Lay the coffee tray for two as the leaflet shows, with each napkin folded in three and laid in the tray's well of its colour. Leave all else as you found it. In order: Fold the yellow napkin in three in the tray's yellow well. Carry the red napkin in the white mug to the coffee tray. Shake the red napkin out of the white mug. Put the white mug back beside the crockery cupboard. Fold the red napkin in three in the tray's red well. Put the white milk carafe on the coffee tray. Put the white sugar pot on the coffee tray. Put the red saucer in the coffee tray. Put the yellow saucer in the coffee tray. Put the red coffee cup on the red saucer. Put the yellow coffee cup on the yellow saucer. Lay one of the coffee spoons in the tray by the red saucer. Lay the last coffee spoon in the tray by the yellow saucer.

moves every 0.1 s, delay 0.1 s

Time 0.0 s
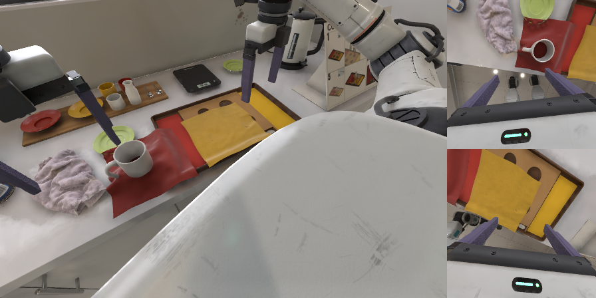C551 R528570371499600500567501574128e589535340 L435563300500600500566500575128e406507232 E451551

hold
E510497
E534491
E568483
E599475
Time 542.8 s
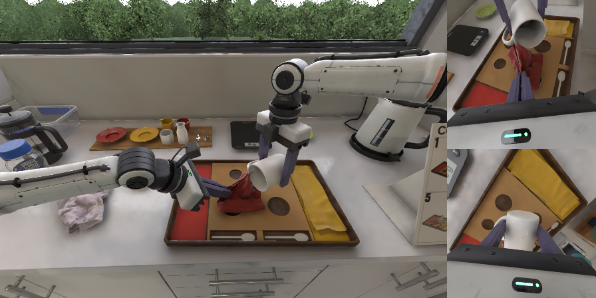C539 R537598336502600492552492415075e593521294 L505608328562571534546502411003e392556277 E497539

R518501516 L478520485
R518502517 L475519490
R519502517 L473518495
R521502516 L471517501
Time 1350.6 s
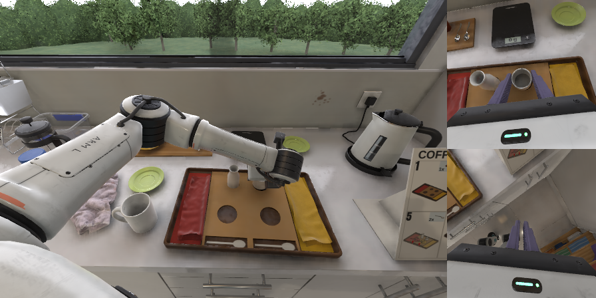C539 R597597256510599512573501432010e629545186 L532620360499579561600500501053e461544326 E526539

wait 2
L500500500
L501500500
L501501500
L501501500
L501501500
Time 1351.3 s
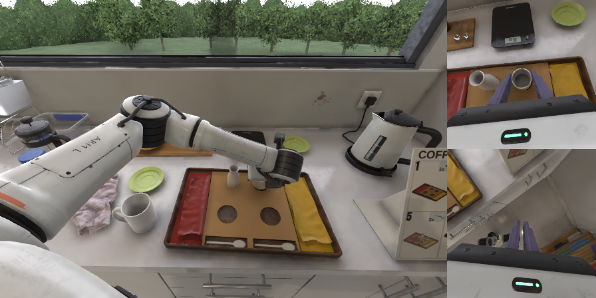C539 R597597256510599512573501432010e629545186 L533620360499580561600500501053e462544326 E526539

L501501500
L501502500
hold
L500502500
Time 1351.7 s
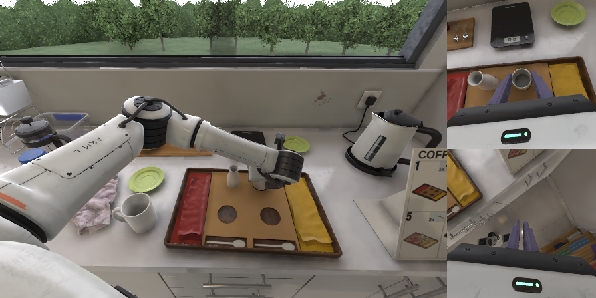C539 R597597256510599512573501432010e629545186 L533621360499580561600500501053e462545326 E526539

L500502500
L500502500
L500502500
L500502500
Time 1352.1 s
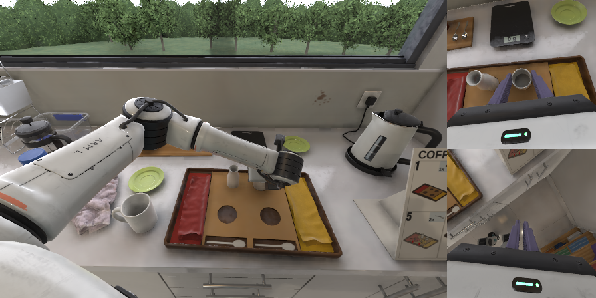C539 R597597256510599512573501432010e629545186 L533622360499580561600500501053e462545326 E526539

L500502500
L500502499
L500502499
L501502500
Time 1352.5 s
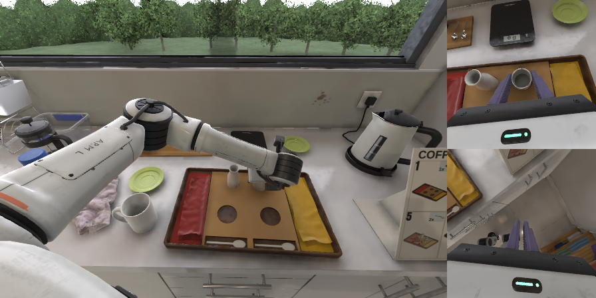C539 R597597256510599512573501432010e629545186 L533623360499580561600500501053e462546326 E526539

L501502500
L500501500
L500500500
hold
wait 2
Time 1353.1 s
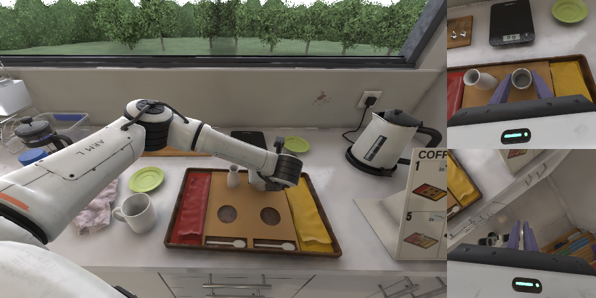C539 R597597256510599512573501432010e629545186 L533623360499579561600500501053e462546326 E526539

hold
hold
L500500500500500500515
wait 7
L500496499
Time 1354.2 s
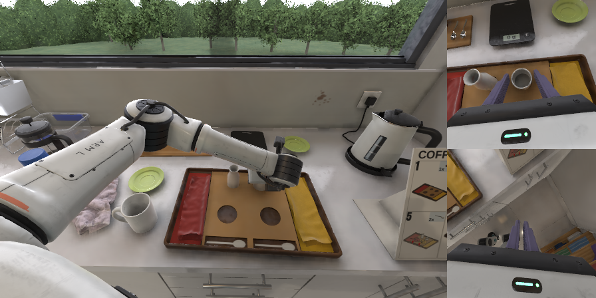C539 R597597256510599512573501432010e629545186 L533623360499579561600500501068e462546326 E526539

L500491498
L500482496
L499476495
L498471496
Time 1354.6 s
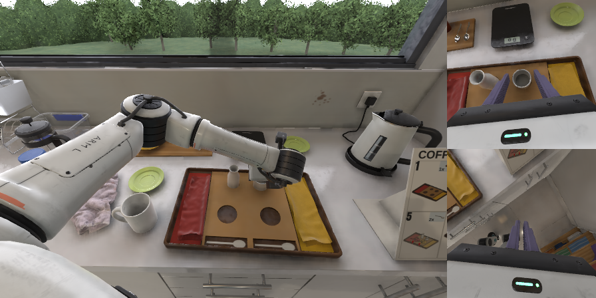C539 R597597256510599512573501432010e629545186 L533616359499579561600500501068e461542326 E526539

L497469498500499500508
L495468502
L492468506500500500516
L483474510
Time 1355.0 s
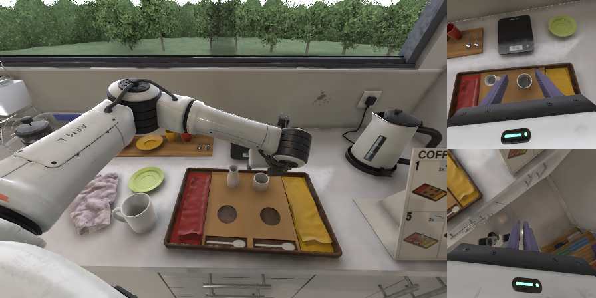C539 R597597256510599512573501432010e629545186 L531602359499579561600499502084e458535327 E526539

L473481512500499500504
L463489515
L456496516499498501508
L453499516
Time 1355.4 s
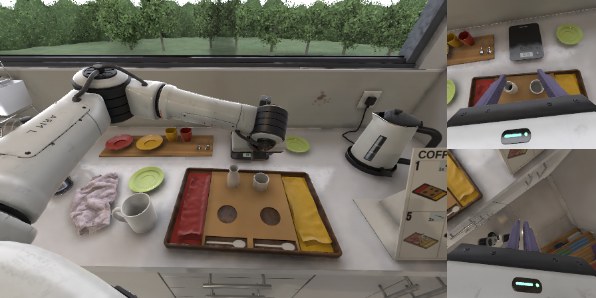C539 R597597256510599512573501432010e629545186 L515596365498580560600500503096e442531328 E526539

L453500516500498500508
L453500516500498500500
L453499516500498500504
L454499516500498501500
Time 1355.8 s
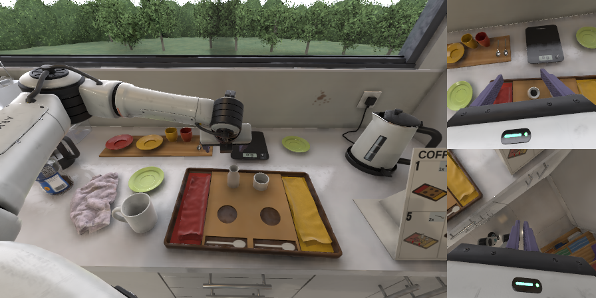C539 R597597256510599512573501432010e629545186 L495596372497580560600499505108e422532325 E526539

L453500516500498501504
L453501516500498500500
L452501515500498500504
L452502514500498500500
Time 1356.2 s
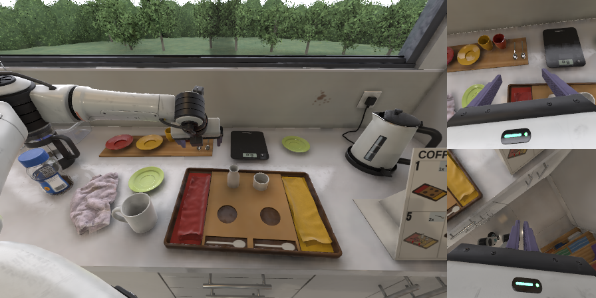C539 R597597256510599512573501432010e629545186 L474596379495580560600500508116e404533317 E526539

L453502514500498500500
L453503514500497501500
L452503514500497501504
L452503514500498500500
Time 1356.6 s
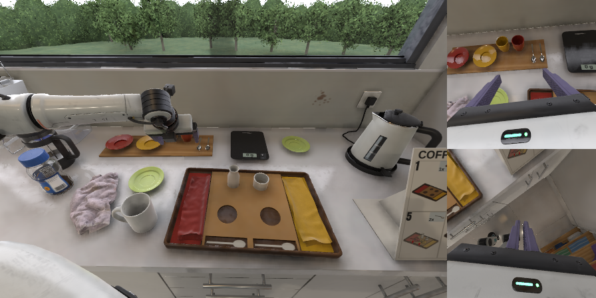C539 R597597256510599512573501432010e629545186 L453598385493580560599500511120e391536308 E526539

L453503514500498500500
L452504515500498500500
L452504515500498500504
L452503514500497500500
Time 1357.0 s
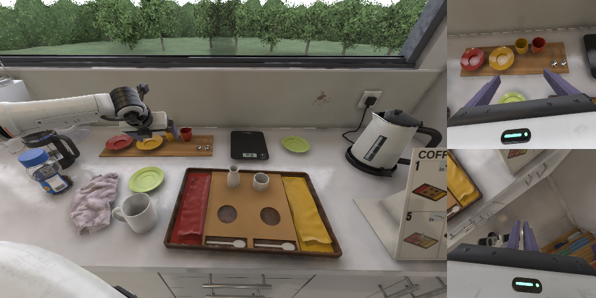C539 R597597256510599512573501432010e629545186 L431599391492580559599500514124e382538298 E526539

L452502514
L453502515501498500500
L454503515501498500504
L455505514500498501500
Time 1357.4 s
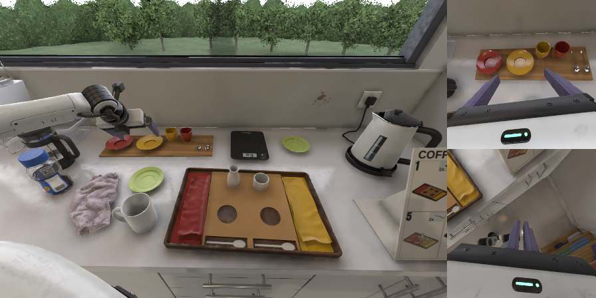C539 R597597256510599512573501432010e629545186 L410600397490580559599499517128e378539292 E526539

L456507514500498501500
L461510515501498500500
L465513515501498500500
L468516515500498500500
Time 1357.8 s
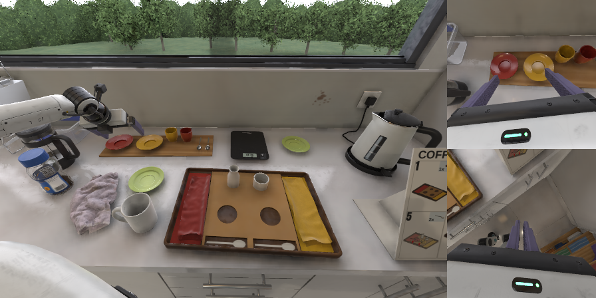C539 R597597256510599512573501432010e629545186 L393605403488580559598500520128e378540292 E526539

L469517515
L471517515500499501500e508499512
L473516514e508499513
L481511510501499500500e506500510
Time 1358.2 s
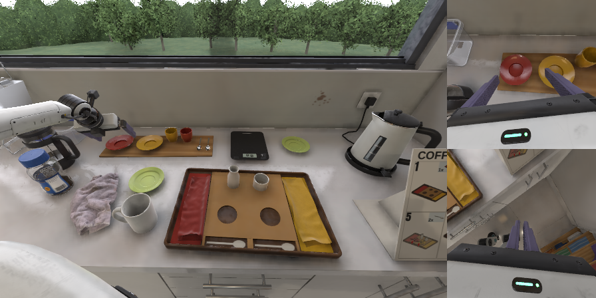C539 R597597256510599512573501432010e629545186 L380613410487580559598500521128e381540297 E526539

L488506506
L495502503
hold
hold
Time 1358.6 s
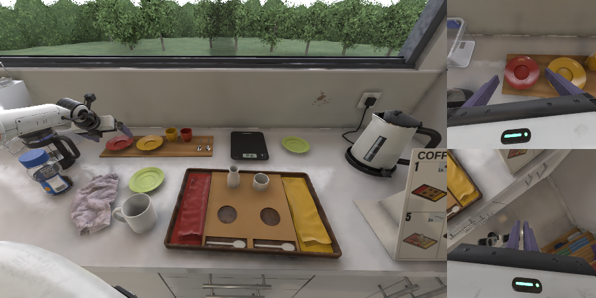C539 R597598256510599512573501432010e629545186 L376615411487580559598500522128e382541298 E526539

L500500500
hold
L500502501
L500504502
L499504503
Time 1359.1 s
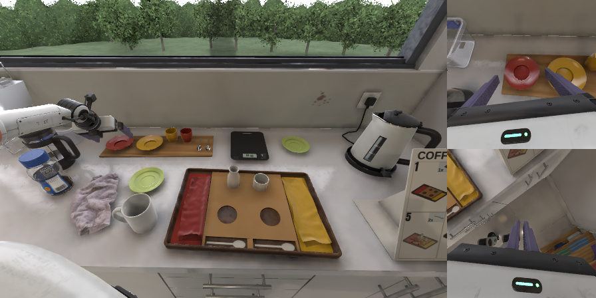C539 R597598256510599512573501432010e629545186 L376616412487580559598500522128e383541299 E526539

L499504503
L499505503
L499505503
L499505503
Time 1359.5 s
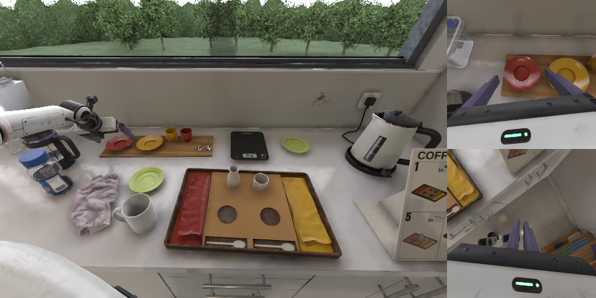C539 R597598256510599512573501432010e629545186 L376618413487580559598500522128e384542301 E526539

L499504503
L499504503
L500505503
L500505503
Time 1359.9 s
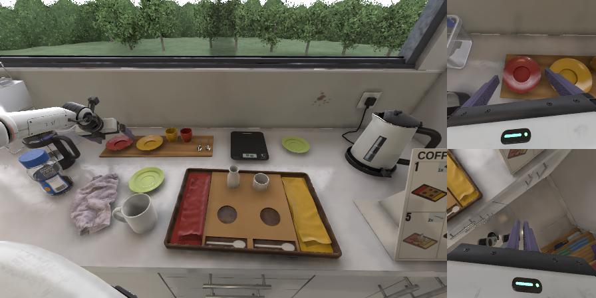C539 R597598256510599512573501432010e629545186 L376620415487580559598500522128e386543302 E526539

L499504503
L499504503
L499504503
L500505504
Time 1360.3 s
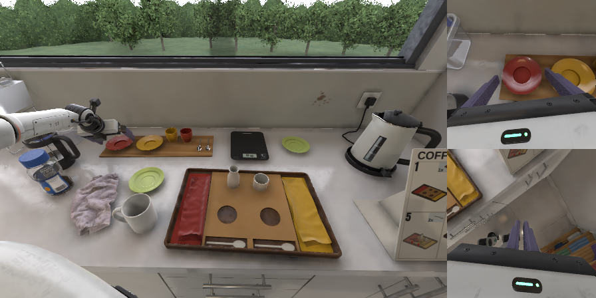C539 R597598256510599512573501432010e629545186 L375622416487580559598500522128e387543304 E526539

L499505504
L499505503
L499504503
L499504504
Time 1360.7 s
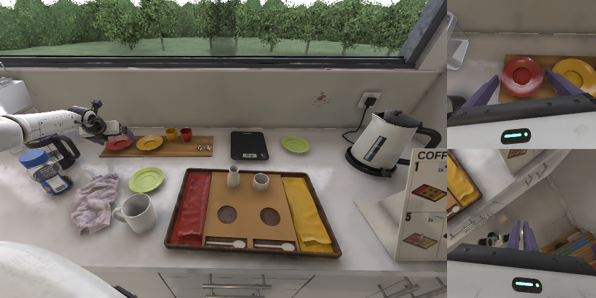C539 R597598256510599512573501432010e629545186 L375624417487580559598500522128e389545306 E526539

L499504503
L500505503
L500505503
L499504503499499501500
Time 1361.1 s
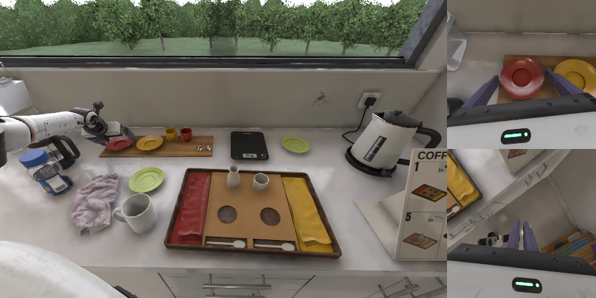C539 R597598256510599512573501432010e629545186 L375626419487580559598500522128e392546308 E526539

L499504503
L499502502500500500500
hold
hold
